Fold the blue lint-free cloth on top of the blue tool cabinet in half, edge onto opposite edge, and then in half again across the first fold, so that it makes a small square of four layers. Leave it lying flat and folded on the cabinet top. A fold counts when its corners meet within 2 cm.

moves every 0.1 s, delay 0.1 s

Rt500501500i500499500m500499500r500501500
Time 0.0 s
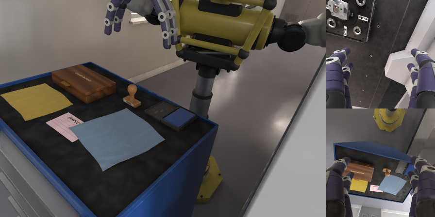C533 R484551449500600500591500459202t529383735i529616735m471616735r471384735e401488530 L724571350500600500409500540202t529617735i529383734m471383734r471617734e761501461

R500502497t500512500i500488500m500488500r500512500
R499504492500501500500
R499508485500503500500t500510500i500489500m500489500r500511500
R499511479500503500500t500506499i500490499m500490499r500510499
R499512476500503500500t500505500i500489500m500489500r500511500
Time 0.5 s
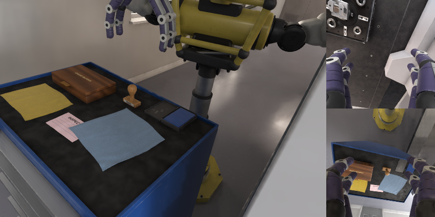C533 R483554444500600500590500457182t529396735i529603735m471603735r471397735e402489528 L724571350500600500409500540202t529617735i529383734m471383734r471617734e761501461

R498512476499504500500t500506500i500489500m500489500r500511500e507502486
R498512476499504500500t500507500i500489500m500489500r500511500e507502488
R499512476499503500500t500508500i500489500m500489500r500511500e507503487
R499513475499503500500t500508500i500489500m500489500r500511500
R498513475498504501500t500509500i500489500m500489500r500511500
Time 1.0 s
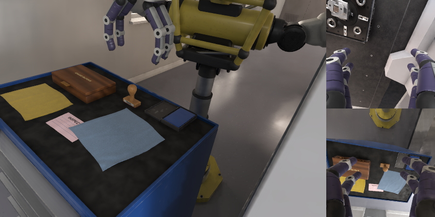C533 R483560431501600502587500451153t529407735i529585735m471586735r471414735e406491519 L724571350500600500409500540202t529617735i529383734m471383734r471617734e761501461

R498512476498504501500t500509500i500488500m500488500r500512500
R498512476498504500500t500509500i500489500m500489500r500511500
R499512476498503500500t500509500i500488500m500488500r500512500
R499513476498503501500t500509500i500488500m500488500r500512500e508503488
R499512476498504501500t500510500i500488500m500488500r500512500e509502488
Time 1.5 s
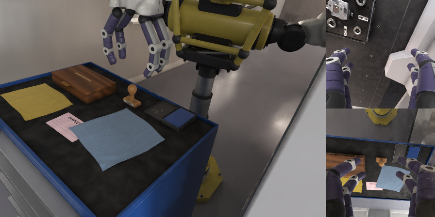C533 R483567418501600501584500446122t529421735i529569735m471569735r471431735e410495511 L724571350500600500409500540202t529617735i529383734m471383734r471617734e761501461

R499512475499504500500t500510500i500488500m500488500r500512500e509504487
R498513475499504500500t500510500i500488500m500488500r500512500
R498513476498503500500t500511500i500488500m500488500r500512500
R499512477498503501500t500512500i500488500m500488500r500512500
R498511476498504501500t500512500i500488500m500488500r500512500
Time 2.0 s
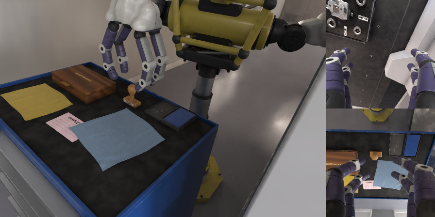C533 R482574405501600502580500440088t529437735i529551735m471551735r471449735e416498503 L724571350500600500409500541202t529617735i529383734m471383734r471617734e761501461

R498512475498504501500t500512500i500487500m500487500r500513500
R499512476498504500500t500512500i500487500m500487500r500513500e511505487
R499512476498504500500t500512500i500489500m500489500r500511500e512505487
R498512476498503501500t500512500i500494500m500494500r500506500e512506487
R498513475498503501500t500512500i500497500m500497500r500503500e512507486
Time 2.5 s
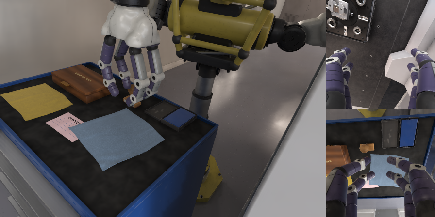C533 R482580392501600502575501434051t529457735i529533735m471533735r471467735e423502494 L724571350500600500409500540202t529617735i529383734m471383734r471617734e761501461

R499512475498504500500t500501499i500498499m500498499r500502499
R499512476498504500500t500506498i500489497m500489497r500511497
R498513476498503501500t500505500i500499500m500499500r500501500
R498512476498503501500t500510498i500490497m500490497r500510497
R499512476498504501500t500516496i500481493m500481493r500519493
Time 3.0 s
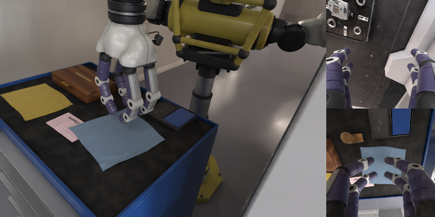C533 R481587379501600501571500430033t529468734i529526733m471526733r471474733e431508486 L724571350500600500409500540202t529617735i529383734m471383734r471617734e761501461

R499511478498504501500t500501500i500499500m500499500r500501500e516505487
R499508483t500496502i500511503m500511503r500489503
R500504491498501501500
hold
R500500499t500499501i500503501m500503501r500497501
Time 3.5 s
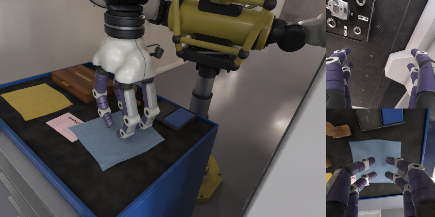C533 R481591370500600501568500426034t529470734i529529734m471529734r471471734e439512480 L724571350500600500409500540202t529617735i529383734m471383734r471617734e761501461

hold
R500500500
R499500500500500500500
R498500501
R493502503
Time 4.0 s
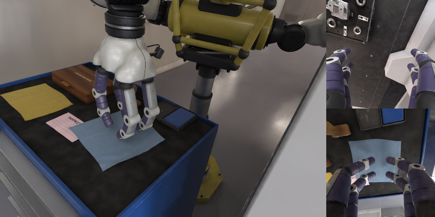C533 R481591370500600500568500426036t529469735i529531735m471531735r471469735e439512480 L724571350500600500409500540202t529617735i529383734m471383734r471617734e761501461

R488506505500501500500
R488511505
R491514504500501500500
R495514502
R498510501
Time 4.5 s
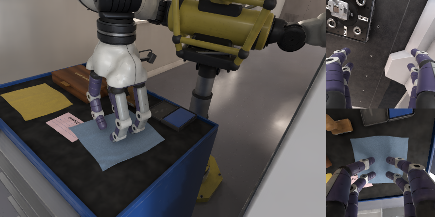C533 R476596372500600500566500425036t529469735i529531735m471531735r471469735e434514482 L724571350500600500409500540202t529617735i529383734m471383734r471617734e761501461

R500507500
R500507500
R500506500
R500507500
hold
R500506500
hold
Rt500505500i500495500m500495500r500505500
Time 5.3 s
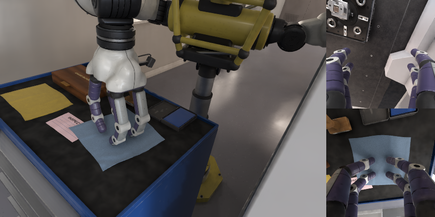C533 R476599372500600500566500425036t529469735i529531734m471531734r471469735e433516482 L724571350500600500409500540202t529617735i529383734m471383734r471617734e761501461

Rt500510497i500487496m500486496r500514496
Rt500519493i500473490m500473490r500527490
Rt500523490i500466485m500466485r500534485
Rt500515495i500479492m500479492r500521492
R501502500t500505500i500493499m500491498r500509498
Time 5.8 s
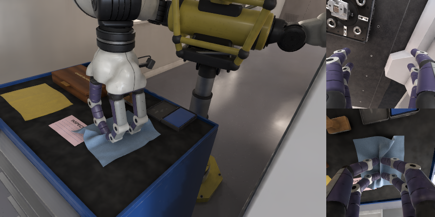C533 R476600372500600500567500425000t529485729i529511728m471512729r471488729e433516482 L724571350500600500409500540202t529617735i529383734m471383734r471617734e761501461

R500504500t500501501i500499501m500496500r500504500
Rt500500502i500501502m500499501r500501501
R500506500t500498502i500503502m500501501r500499501
Rt500497503i500504503m500503502r500497502
R501506499t500498502i500501501m500501501r500499501
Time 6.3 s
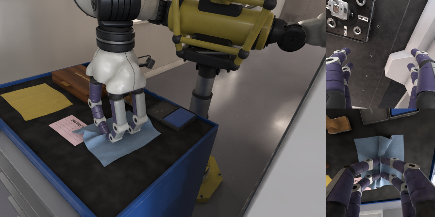C533 R476600372500600500567500425001t529486731i529513730m471513731r471487731e433516482 L724571350500600500409500540202t529617735i529383734m471383734r471617734e761501461

Rm500500501r500500501
Ri500500501
R500506500t500498502i500502501m500502501r500498501
Rt500497502i500503502m500503502r500497502
Ri500504502m500504502r500496502
Rt500496502
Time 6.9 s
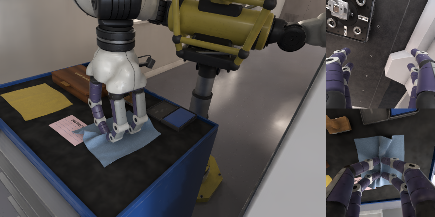C533 R476599372500600500567500425003t529486732i529514732m471514732r471486732e433516482 L724571350500600500409500540202t529617735i529383734m471383734r471617734e761501461

Ri500504502
R500498500m500504502r500496502
R500494500t500495502i500505502m500505502r500495502
R500491500t500488501i500512501m500512501r500488501
R500492500t500487501i500513501m500513501r500487501
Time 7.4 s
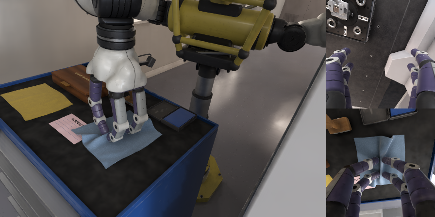C533 R476598372500600500567500425010t529482734i529518734m471518734r471482734e433516482 L724571349500600500409500540202t529617735i529383734m471383734r471617734e761501461

R500494500
hold
hold
hold
hold
R500503500500499500500
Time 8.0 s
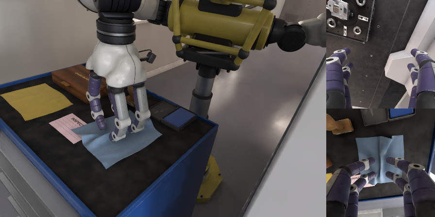C533 R476596372500600500567500425036t529469735i529530735m471530735r471469735e433515482 L724571350500600500409500540202t529617735i529383734m471383734r471617734e761501461

R501505500500497500500
R501505500500497500500
R501504500500498500500
R500504500
R500505500
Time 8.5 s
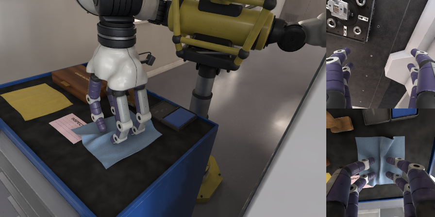C533 R476598372500600500569500428036t529469735i529530735m471530735r471469735e433516482 L724571350500600500409500540202t529617735i529383734m471383734r471617734e761501461

R500505500
R500505500
hold
Rt500505500i500495500m500495500r500505500
hold
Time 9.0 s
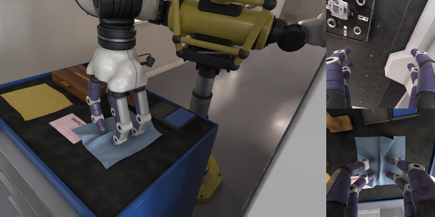C533 R476599372500600500569500428035t529469735i529530734m471530735r471470735e432517482 L724571350500600500409500540202t529617735i529383734m471383734r471617734e761501461

Rt500505500m500495500r500505500
Rt500503499i500495498m500494498r500505498
Rt500512496i500482494m500482494r500518494
Rt500519492i500472488m500472488r500528488
Rt500518493i500474489m500474489r500526489
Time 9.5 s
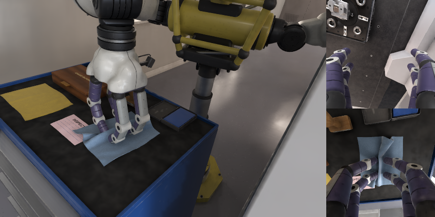C533 R476599372500600500569500428010t529481732i529516731m471516731r471484731e433517482 L724571350500600500409500540202t529617735i529383734m471383734r471617734e761501461

R500502500t500516493i500479490m500476489r500524489
R500503500i500478490r500524489
Rm500476489
R500504500m500475489r500525489
Rt500516494
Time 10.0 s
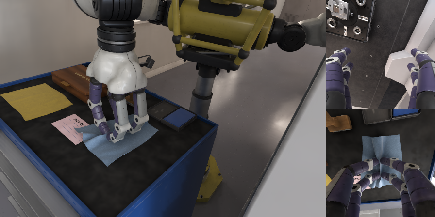C533 R476600372500600500569500428000t529486730i529510729m471512730r471487730e432517482 L724571350500600500409500540202t529617735i529383734m471383734r471617734e761501461

Rm500475488
Ri500477490m500474488r500526488
Rt500517493i500476489m500474487
Rr500527487
Ri500475489m500473487
hold
hold
Rt500518492i500475488
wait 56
R499494501
R498486502
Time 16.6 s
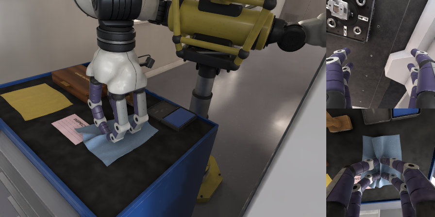C533 R476599372500600501569501428000t529486731i529511730m471512731r471487731e433517481 L724571350500600500409500540202t529617735i529383734m471383734r471617734e761501461

R495477506500500500500m500472487r500528487
R492471510501500501500i500474488
R489468512502500502500e499481509
R489468512m500472486e500481507
R493467508t500519491i500474487e503483505
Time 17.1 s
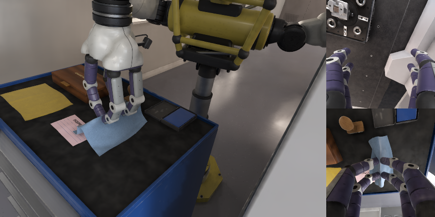C533 R472585377498600501569502428000t529486732i529510731m471512732r471487731e431511485 L724571350500600500409500540202t529617735i529383734m471383734r471617734e761501461

R498469501
R509477490499500498500
R520488479497500497500
R528497469497500497500
R533500464e544505474
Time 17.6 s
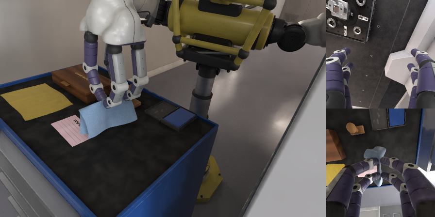C533 R476573372502600499569498428000t529486732i529510731m471512732r471487731e435506484 L724571350500600500409500540202t529617735i529383734m471383734r471617734e761501461

R537501460498500499500e553506471
R538501459497500500500e556510473
R535503462496500500500e555512475
R531506466e555513480
R522507475e543510487
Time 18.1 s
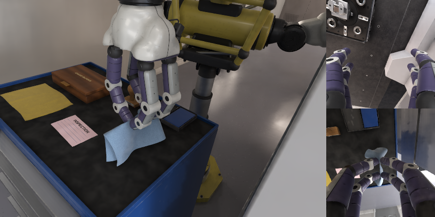C533 R495574353506600498570494428000t529486732i529510731m471512732r471487731e464512470 L724571350500600500409500540202t529617735i529383734m471383734r471617734e760501461

R514506483497500502500
R505503491
hold
hold
hold
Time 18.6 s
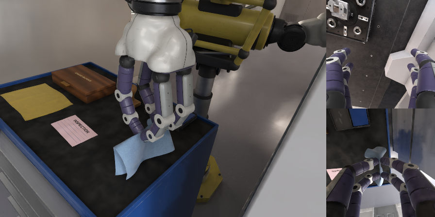C533 R500576348505600496570494428000t529486732i529510731m471512732r471487731e480516466 L724571350500600500409500541202t529617735i529383734m471383734r471617734e761501461

hold
hold
hold
hold
hold
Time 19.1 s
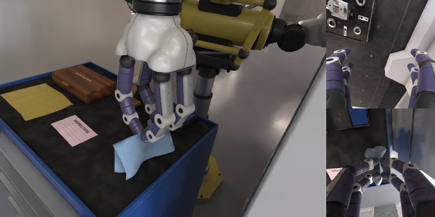C533 R500576348504600495570493429000t529486732i529510731m471512732r471487731e479516466 L724571350500600500409500540202t529617735i529383734m471383734r471617734e761501461

hold
hold
hold
hold
hold
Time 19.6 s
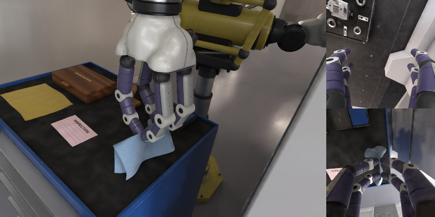C533 R500576348505600495570493429000t529486732i529510731m471512732r471487731e479516466 L724571350500600500409500540202t529617735i529383734m471383734r471617734e761501461

hold
hold
hold
hold
hold
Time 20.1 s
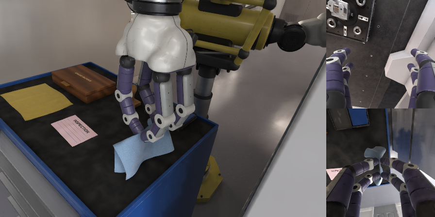C533 R500576348505600495570493429000t529486732i529510731m471512732r471487731e479516466 L724571350500600500409500540202t529617735i529383734m471383734r471617734e761501461

hold
hold
hold
hold
hold
hold
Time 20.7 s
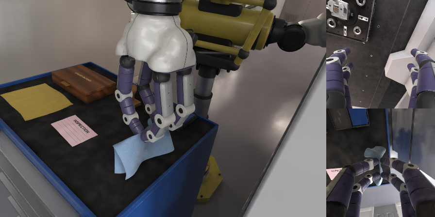C533 R500576348505600495570493429000t529486732i529510731m471512732r471487731e479516466 L724571350500600500409500540202t529617735i529383734m471383734r471617734e761501461

hold
hold
hold
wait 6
R496504504498500498500
R491508509496500496500
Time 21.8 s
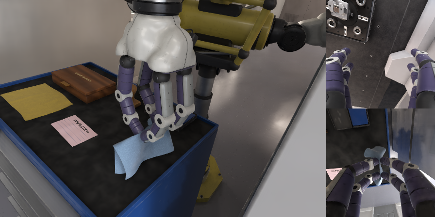C533 R500576348505600495570493429000t529486732i529510731m471512732r471487731e479516466 L724571350500600500409500540202t529617735i529383734m471383734r471617734e761501461

R484510515494500494500e425489525
R482510518494500492500e426492530
R481510521494500491500
R479512523493499490500
R477513525492499490500
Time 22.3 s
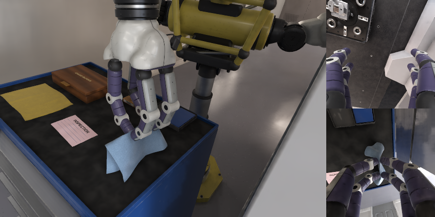C533 R494581354511598485568481429000t529486732i529510731m471512732r471488731e445512477 L724571350499600500409499541202t529617735i529383734m471383734r471617734e761502461

R476514526492499489500m500471486e432515544
R476516527491499488500e434520547
R476519526491499488500e439526547
R477520525491499488500r500529486e446531545
R482516520492499489500e456531541
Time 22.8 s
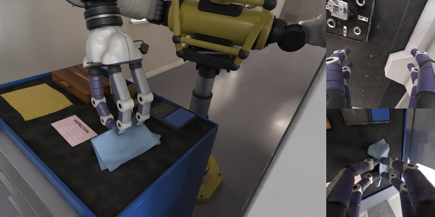C533 R482589366527591469564459435000t529486732i529510731m471512732r471487731e409519499 L724571350499600500409499541202t529617735i529383734m471383734r471617734e761502461

R486513516493499490500t500519491e467526533
R492508509496499493500e481517520
R496503504e492509509
hold
hold
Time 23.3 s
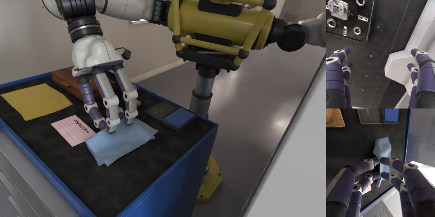C533 R476594373539583459558444441000t529486732i529510731m471512732r471488732e393529514 L724571350500600500409500540202t529617735i529383734m471383734r471617734e761501461

hold
hold
hold
hold
hold
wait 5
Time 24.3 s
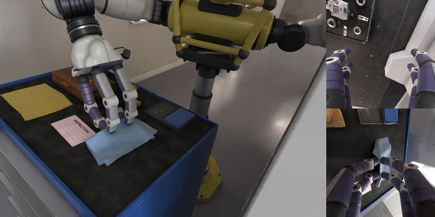C533 R476594373539583460558444441000t529486732i529510731m471512732r471488732e394529513 L724571350500600500409500540202t529617735i529383734m471383734r471617734e761501461

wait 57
R500499500
R498498501t500513494i500482491m500479490r500521490
R496496504t500500499i500499499m500497498r500503498
R493494508t500491502i500512503m500510502r500490502
R491490511502500502500t500485503i500518504m500516503r500484503
R490485511505500504500t500486503i500519504m500518503r500483503
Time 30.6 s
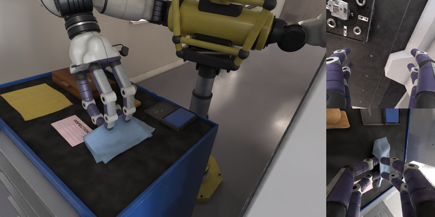C533 R474593375539583460558444440008t529482733i529515732m471516732r471484732e392529515 L724571350500600500409500540202t529617735i529383734m471383734r471617734e761501461

R495478505508500509500t500493502i500510502m500509502r500491502
R504475500510501513500t500499500i500503500e531461473
R520478495508502517500i500499500m500499500r500501500e540454468
R534485493504503520500e545454468
R543493492501503521500e550457467
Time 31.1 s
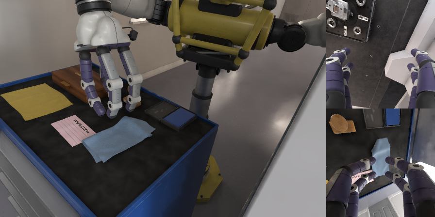C533 R475582377521593469566464434031t529472735i529528734m471528735r471472735e402515509 L724571350500600500409500540202t529617735i529383734m471383734r471617734e761501461

R547497491499503521500e556460466
R546500491499503521500e559466467
R544504493499503520500e561471468
R537507494499502517500e556478473
R529508495499501514500
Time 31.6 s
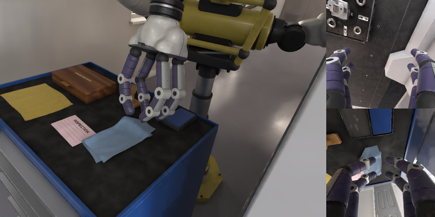C533 R497583373485594468571487431030t529472734i529528735m471528735r471472735e431496492 L724571350500600500409500540202t529617735i529383734m471383734r471617734e760501461

R517505497499501508500
hold
hold
hold
R500507501
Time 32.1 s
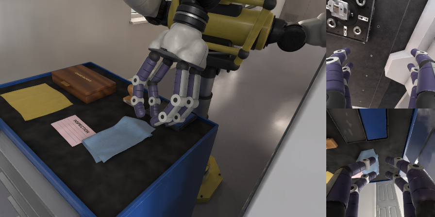C533 R502584372475591467571494430030t529472734i529528735m471528735r471472735e445493486 L724571350500600500409500541202t529617735i529383734m471383734r471617734e761501461

R499515502
R498521502
R498521503
R500517503
R500511501e499501500
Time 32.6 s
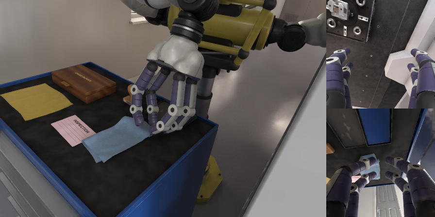C533 R502593373476591467571494430030t529472734i529528735m471528735r471472735e442496486 L724571350500600500409500541202t529617735i529383734m471383734r471617734e761501461

R500508501
R500506500
R500504500
R500504499
R500504498
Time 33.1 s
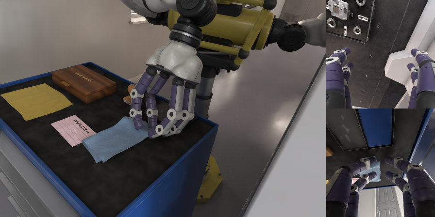C533 R502595374476591467571494430029t529473734i529528735m471528735r471472735e442497485 L724571350500600500409500540202t529617735i529383734m471383734r471617734e761501461

R501504496
R501504494t501499501
R501504492
R500504491
R500505491
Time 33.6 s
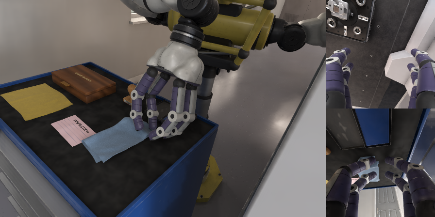C533 R502595372476592468571495430031t530471735i529528735m471528735r471472735e444498484 L724571350500600500409500540202t529617735i529383734m471383734r471617734e761501461

R500505492t500501501
R500505493
R500505495
R500505496
Rt500501500
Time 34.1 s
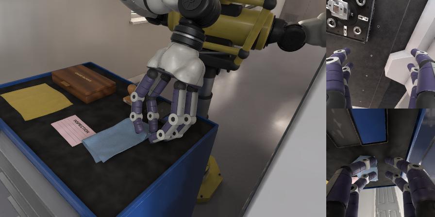C533 R502595369476592469571495430031t530472735i529528735m471528735r471472735e445499482 L724571350500600500409500540202t529617735i529383734m471383734r471617734e761501461

hold
R500503498
R500496498498501500500
R500488498498503499500t500495500i500506500m500505500r500495500
R499484498498507497500t500482500i500518500m500517500r500483500
R498487498499511496500t500471500i500529500m500529500r500471500e505495500
R497492496500513495500t500466500i500536500m500536500r500464500e508497498
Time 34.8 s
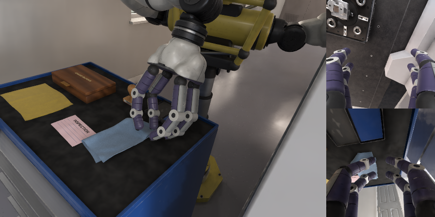C533 R502591368476592468567492427042t530466735i529533735m471533735r471467735e446498483 L724571350500600500409500540202t529617735i529383734m471383734r471617734e761501461

R497494495501513495500t500466500i500535500m500535500r500464500
R497494495501513496500t500478499m500524499
R496495494500512496500
R496497494500512496500
R496498494500513495500t500499500
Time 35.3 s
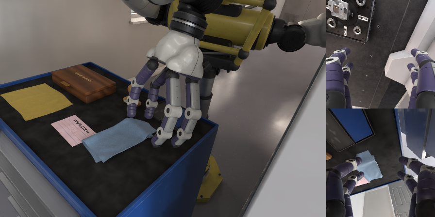C533 R501587366477594475547488412128t530423735i529576735m471577735r471423735e450498481 L724571350500600500409500540202t529617735i529383734m471383734r471617734e761501461

R497499495500513496500
R496499495500513496500e506502496
R497500495500512496500e505503496
R497500495500512496500e504503497
R497501496500512495500e504503496
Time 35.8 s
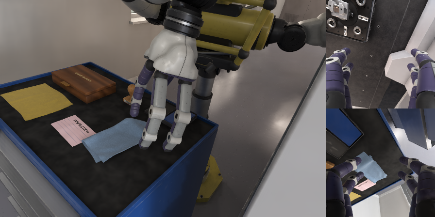C533 R499587363480596482523486404130t530422734i529577735m471578734r471422735e453501478 L724571350500600500409500540202t529617735i529383734m471383734r471617734e761501461

R496500495500513496500e504504497
R496500495500513496500
R497500495500513496500
R497500496500512495500
R497500496500512495500
